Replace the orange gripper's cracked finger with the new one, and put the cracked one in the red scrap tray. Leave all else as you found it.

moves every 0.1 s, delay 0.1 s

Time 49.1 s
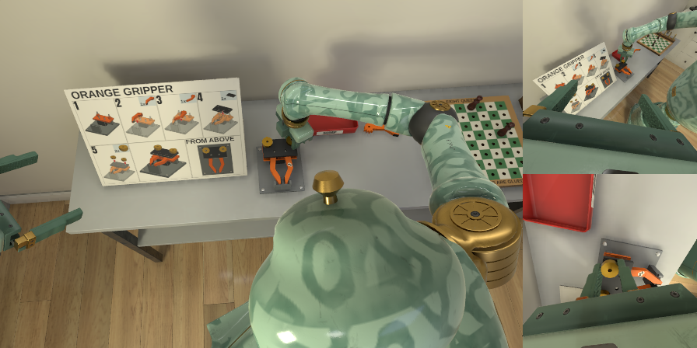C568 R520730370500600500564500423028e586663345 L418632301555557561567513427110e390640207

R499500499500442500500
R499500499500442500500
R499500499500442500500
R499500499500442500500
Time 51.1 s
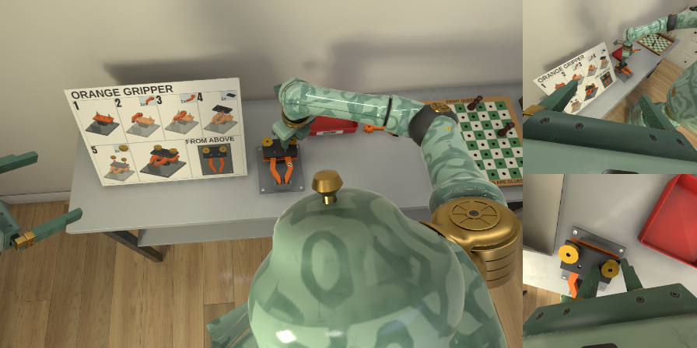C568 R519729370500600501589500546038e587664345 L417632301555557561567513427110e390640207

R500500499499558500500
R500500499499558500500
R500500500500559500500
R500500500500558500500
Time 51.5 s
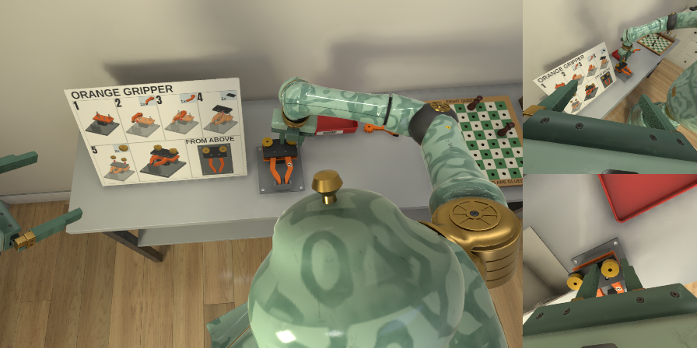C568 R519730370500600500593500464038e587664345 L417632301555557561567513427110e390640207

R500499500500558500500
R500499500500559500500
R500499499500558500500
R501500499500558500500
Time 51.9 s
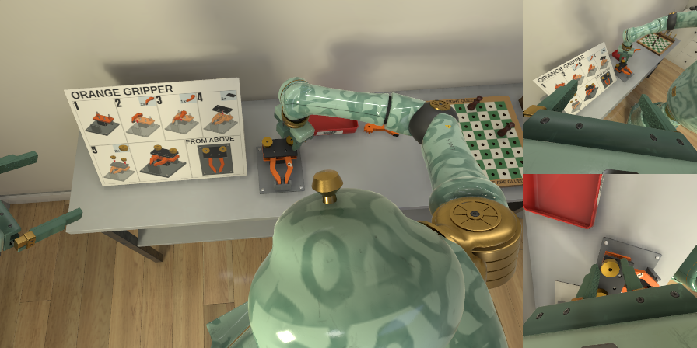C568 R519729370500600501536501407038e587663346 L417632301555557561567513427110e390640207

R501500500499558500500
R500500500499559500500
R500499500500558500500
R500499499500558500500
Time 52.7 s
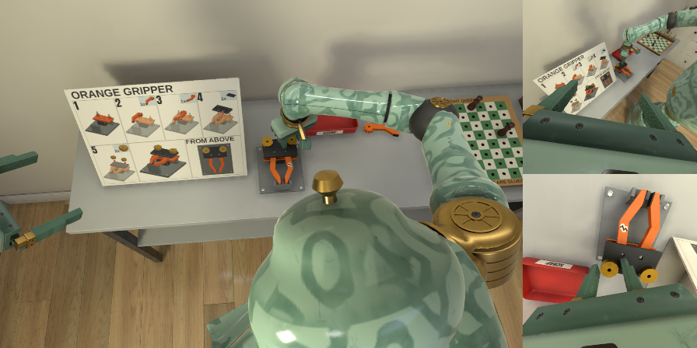C568 R519730370500600500407500463038e586662346 L417632301555557561567513427110e390640207

R501499500500558500500
R501499500500557500500
R501500500500555500500
R500500499500550501480
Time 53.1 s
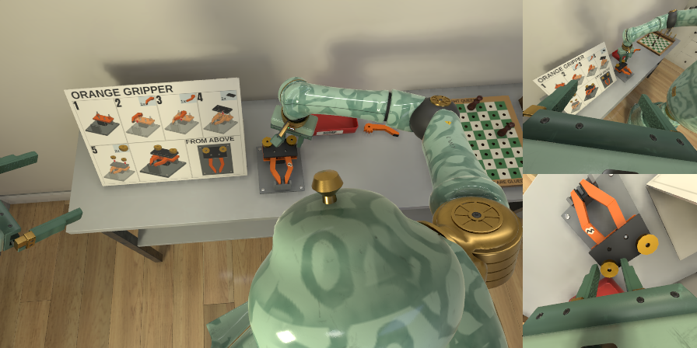C568 R519730370500600500415500552038e586661347 L417632301555557561567513427110e390640207

R500499499500531501500
R500499500500512500500
hold
R500499500500497500500
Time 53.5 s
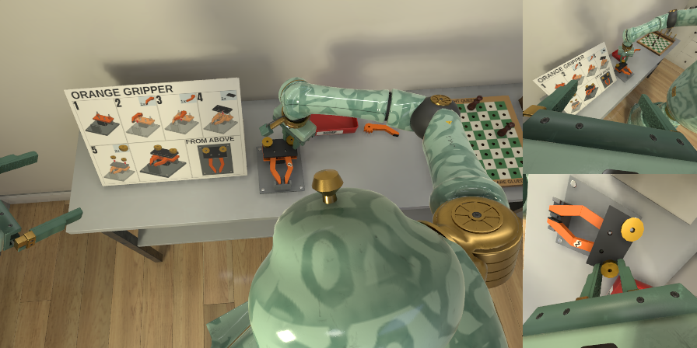C568 R519730370500600500433500574029e586660347 L418632301555557561567513427110e390640207

R500499500500479500500
R500499500500460500500
R500499500500448500500
R500499500500444500500
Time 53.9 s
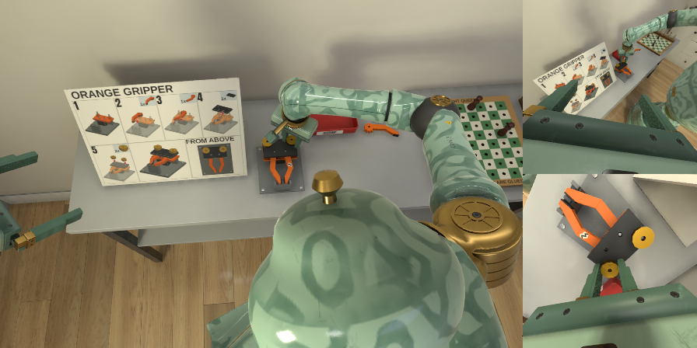C568 R519730370500600500406500535029e586661347 L418632301555557561567513427110e390640207

R500499500500442500500
R500499500500442500500
R500499500500442500500
R500499500500441500500
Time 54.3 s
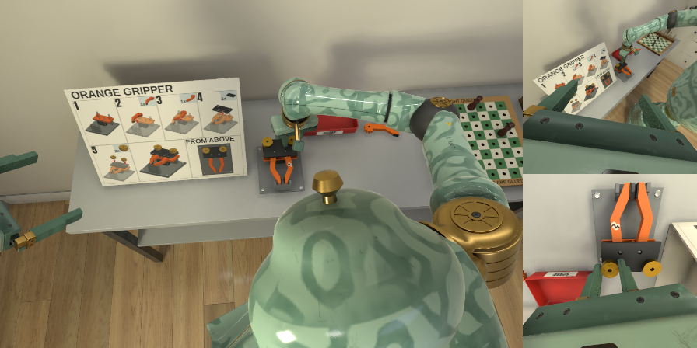C568 R519730370500600500411500454029e587662346 L417632301555557561567513427110e390640207

R499499500500441500500
R499499500500442500500
R499499500500442500500
R500499500500442500500
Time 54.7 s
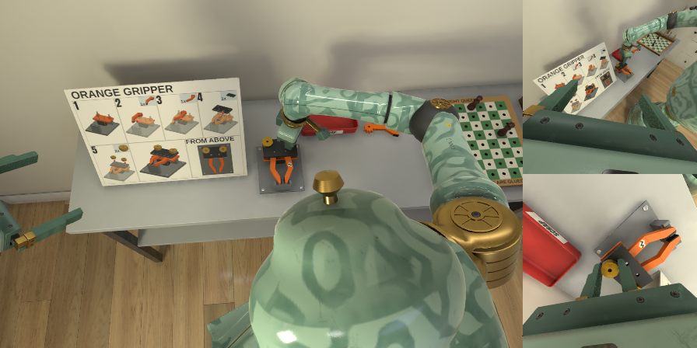C568 R519730370500600500475500403029e586662346 L418632301555557561567513427110e390640207

R500499500500442500500
R500499500500442500500
R499498500500442500500
R499498500500441500500
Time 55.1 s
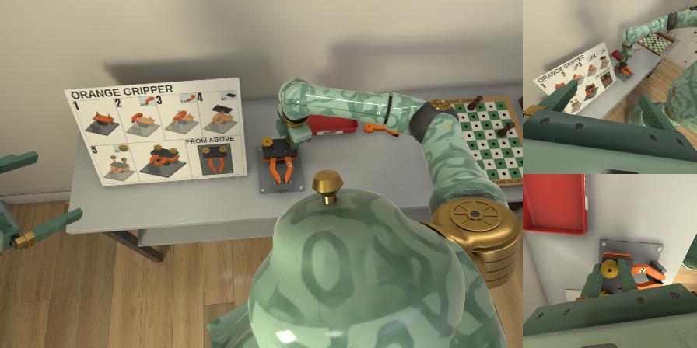C568 R519730370500600500555500417029e587663346 L418632301555557561567513427110e390640207

R499498500500442500500
R499498500500442500500
R499498500500442500500
R499498500500442500500
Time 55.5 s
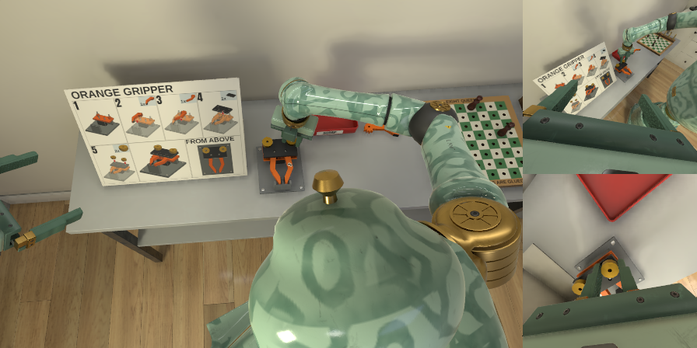C568 R519730370500600500599500485029e587664345 L418632301555557561567513427110e390640207

R499498500500442500500
R499498500500442500500
R499498500500442500500
R499498500500442500500
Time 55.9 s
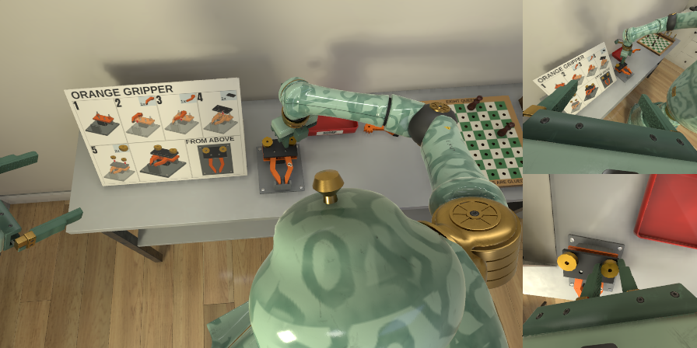C568 R519730370500600500577500563029e586664345 L418632301555557561567513427110e390640207

R499498500500444500500
R499498500500450501510
R499498500500470501509
R500499500500488500500
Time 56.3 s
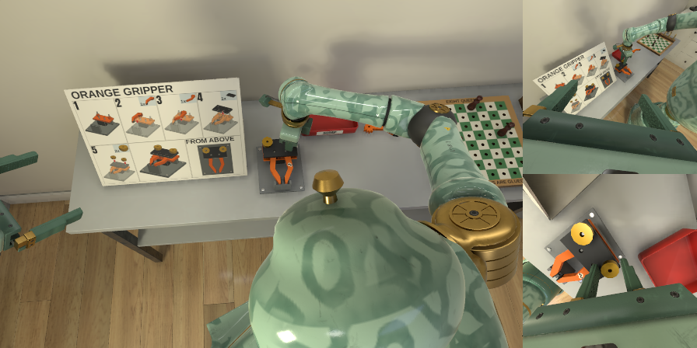C568 R519729370500600500522500598038e586665345 L417632301555557561567513427110e390640207

R501500499
hold
hold
hold
R500500500500521500500
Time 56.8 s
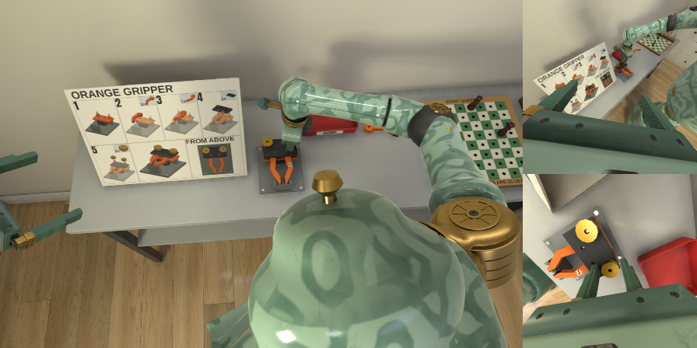C568 R519729370500600500519500598038e586665345 L417632301555557561567513427110e390640207

R500500500500542500500
R500499500500553500500
R501499500500557500500
R501500500500558500500
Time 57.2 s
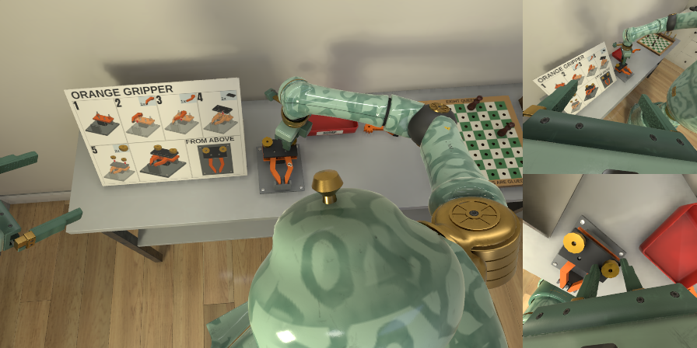C568 R519729370500600500570500571038e586664345 L417632301555557561567513427110e390640207

R500500499500558500500
R500500499500558500500
R500499500500558500500
R500499500500559500500
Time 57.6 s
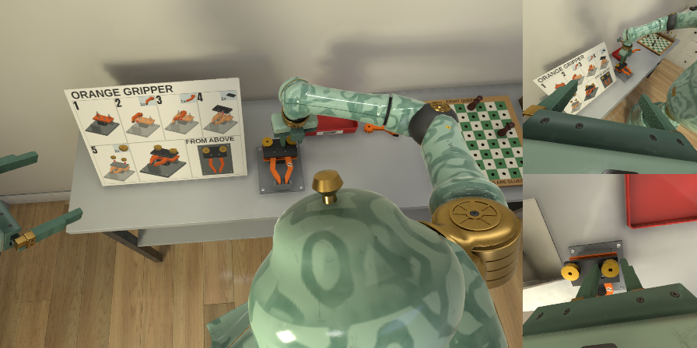C568 R519729370500600500600500496038e587663345 L417632301555557561567513427110e390640207

R500499500500559500500
R500500499500558500500
R500500499500557500500
R500500500499558500500
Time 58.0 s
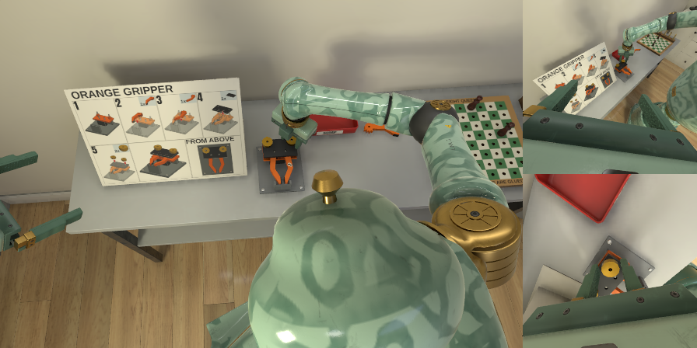C568 R519729370500600501563501423038e587663346 L417632301555557561567513427110e390640207

R501499500499558500500
R501499500500558500500
R500499500500558500500
R500500499500558500500
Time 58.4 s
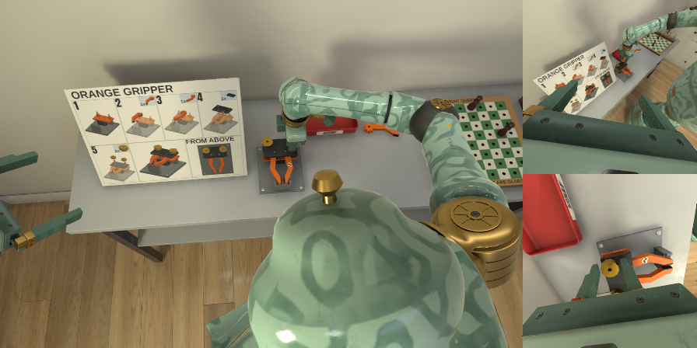C568 R519729370500600500485500401038e587662346 L417632301555557561567513427110e390640207

R500500499500558500500
R500500500500558500500
R500499500500559500500
R500499500500559500500
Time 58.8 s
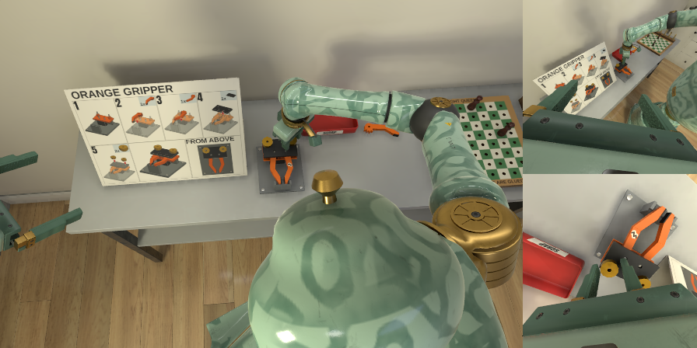C568 R519729370500600501416500445038e586661346 L417632301555557561567513427110e390640207

R500499499500558500500
R501500499500558501500
R501500500500557501500
R501500500500555500500
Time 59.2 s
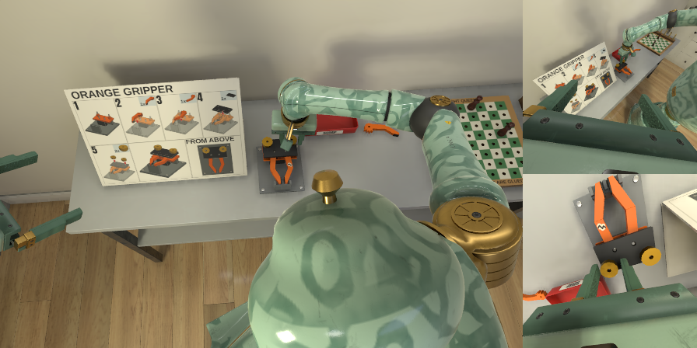C568 R519729370500600501403500525038e587660347 L417632301555557561567513427110e390640207

R500499500500550500480
R500499500500531500500
R500499500500512500500
hold
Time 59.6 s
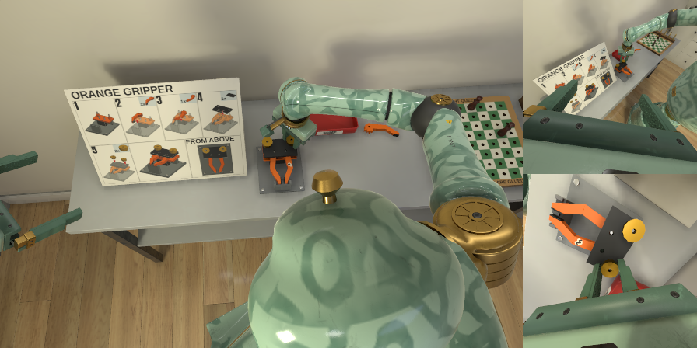C568 R519729370500600500432500574029e586660347 L417632301555557561567513427110e390640207

R500499500500497500500
R500499500500479500500
R500499500500460500500
R500499500500448500500
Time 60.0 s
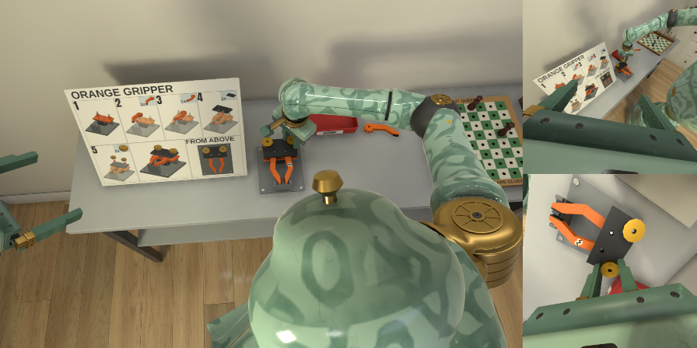C568 R519729370500600500420500560029e587660347 L417632301555557561567513427110e390640207

R500499500500444500500
R500499500500442500500
R500499500500442500500
R500499500500442500500
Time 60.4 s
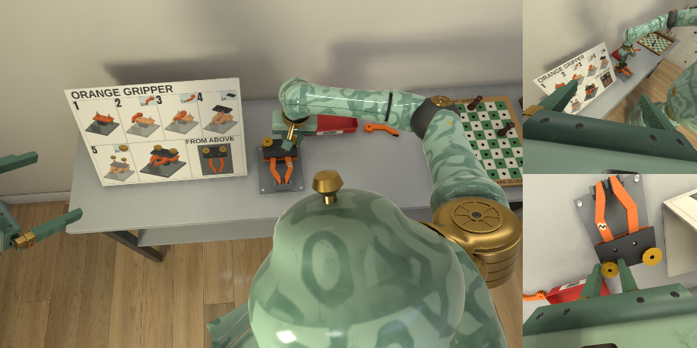C568 R519729370500600500401500483029e587661347 L418632301555557561567513427110e390640207

R500499500500442500500
R499499500500441500500
R499499500500442500500
R499499500500442500500
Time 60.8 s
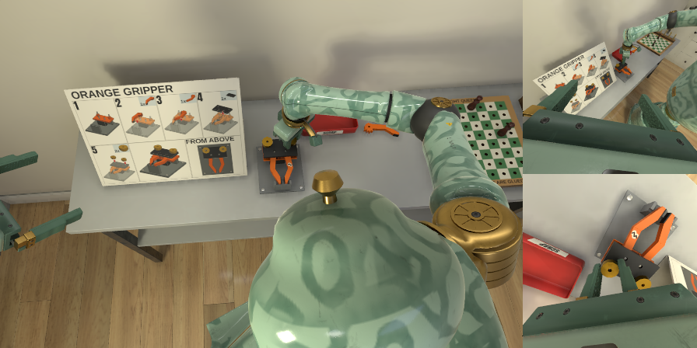C568 R519729370500600500438500422029e587662346 L418632301555557561567513427110e390640207

R499499500500442500500
R499499500500442500500
R499499500500442500500
R499499500500441500500
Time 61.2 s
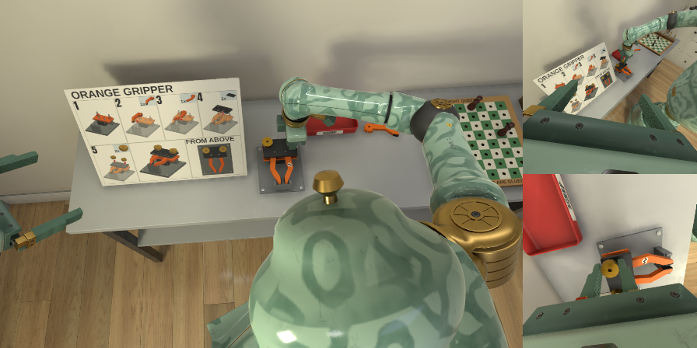C568 R519729370500600500527500404029e587662346 L418632301555557561567513427110e390640207

R499499500500442500500
R499499500500442500500
R499499500501442500500
R499499500501441500500
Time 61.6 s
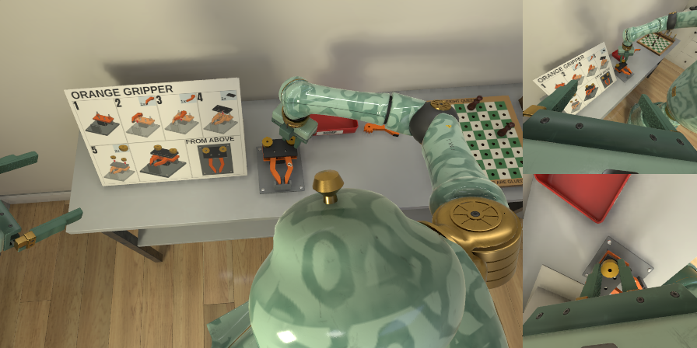C568 R519729370500600500584500446029e587663346 L418632301555557561567513427110e390640207

R499499500500442500500
R499499499500442500500
R499499500500442500500
R499499500500441500500
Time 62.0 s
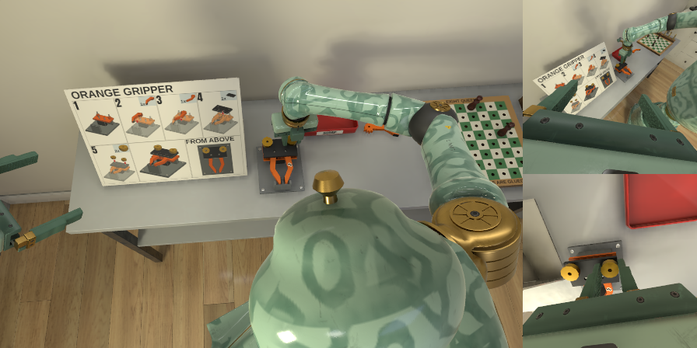C568 R519729370500600500596500526029e586664345 L418632301555557561567513427110e390640207

R499499500500442500500
R500499500500444500500
R500499500500450501510
R500499500500469501509
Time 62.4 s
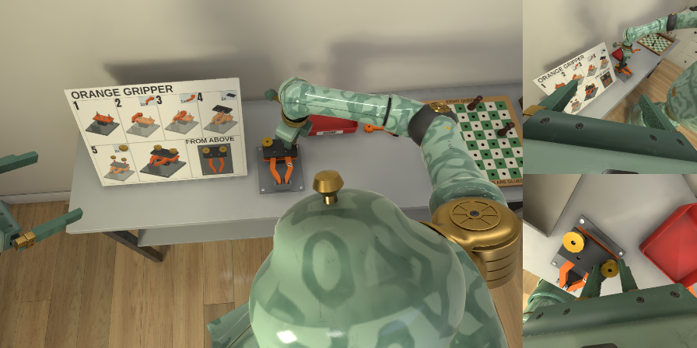C568 R519729370500600500538500593030e586664345 L418632301555557561567513427110e390640207

R500499499
hold
hold
hold
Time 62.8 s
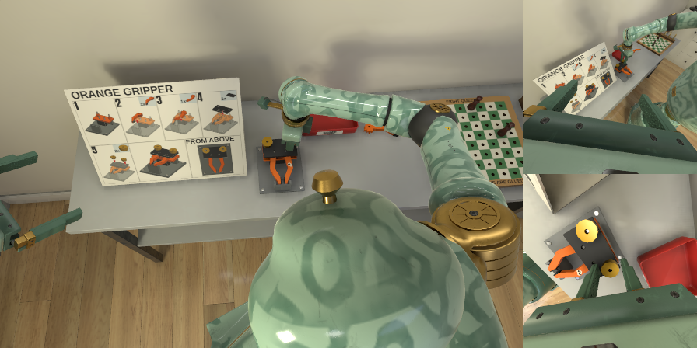C568 R519729370499600500520500598038e587664345 L417632301555557561567513427110e390640207

R500500500500521500500
R500500500500541500500
R500500500500553500500
R501500499500557500500
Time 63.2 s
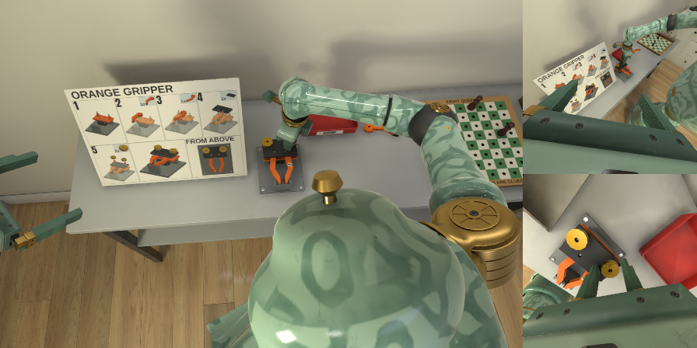C568 R519729370499600500562500578038e587664345 L417632301555557561567513427110e390640207

R501500499500559500500
R500499500500558500500
R500499500500558500500
R500500500499558500500
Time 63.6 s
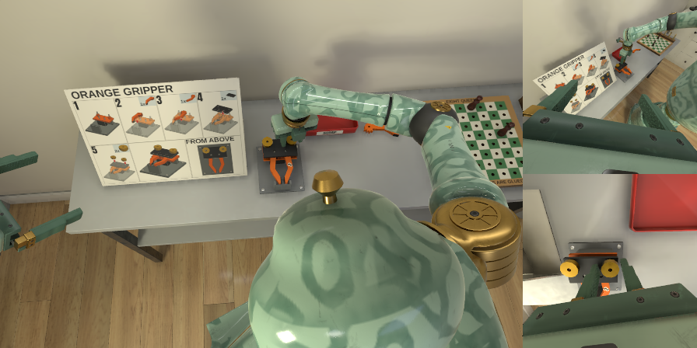C568 R519729370500600501600500506038e587663345 L417632301555557561567513427110e390640207

R500500500499558500500
R500499500500558500500
R500499499500558500500
R500500499500558500500
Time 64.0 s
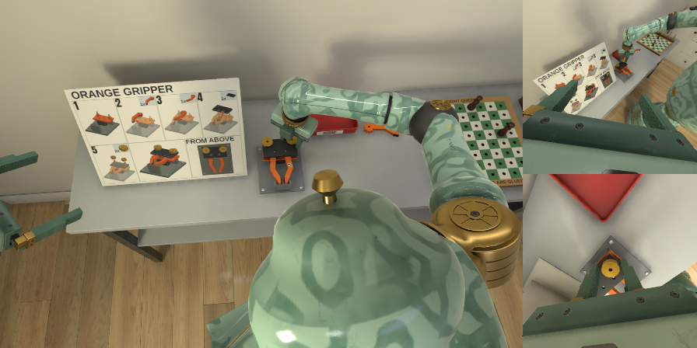C568 R519729370499600500571501430038e587663346 L417632301555557561567513427110e390640207

R501500499500558500500
R501500500500558500500
R500500500499558500500
R500500500499558500500
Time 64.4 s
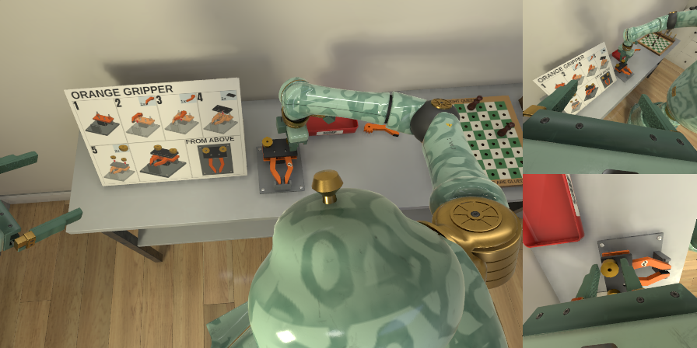C568 R519729370500600500496500400038e587662346 L417632301555557561567513427110e390640207

R500499500500559500500
R500499500500559500500
R500499499500558500500
R500500499500557500500
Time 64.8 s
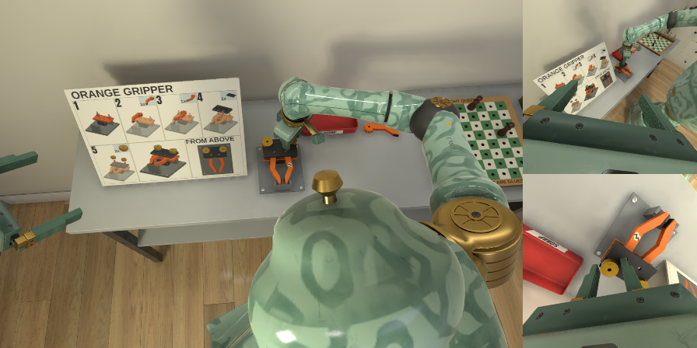C568 R519729370500600500422500437038e586661346 L417632301555557561567513427110e390640207

R501500500500558500500
R501500500500559500500
R501500500500559500500
R500500499500557501500
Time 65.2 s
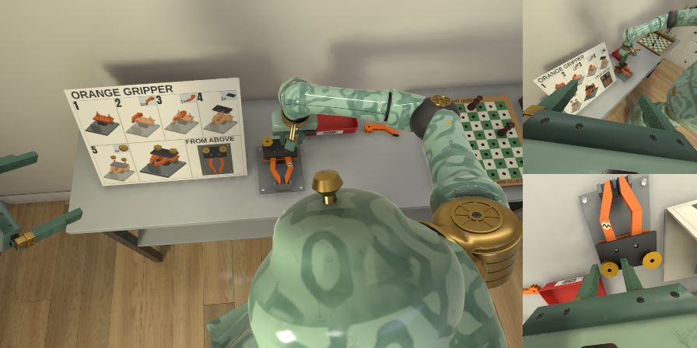C568 R519729370500600500401500515038e586660347 L417632301555557561567513427110e390640207

R500499500500555501500
R500499500500550500480
R500499500500531500500
hold
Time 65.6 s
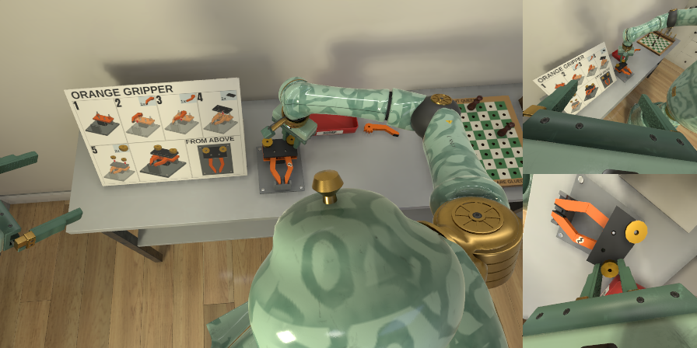C568 R519729370500600500430500571029e586660347 L418632301555557561567513427110e390640207

hold
R500500500500497500500
R500500500500480500500
R500500500500460500500
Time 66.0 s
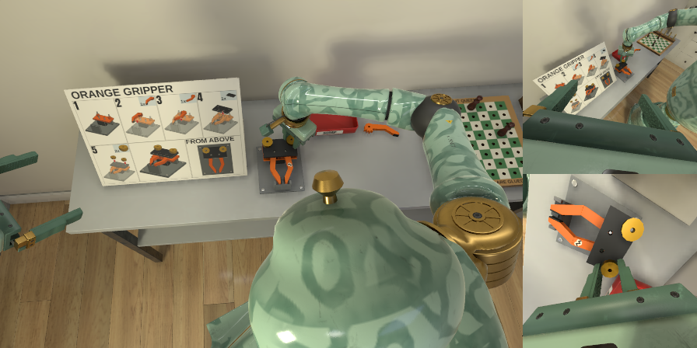C568 R519729370500600500425500566028e586660347 L418632301555557561567513427110e390640207

R500500500500448500500
R500500500500443500500
R500500500500443500500
R500500500500442500500
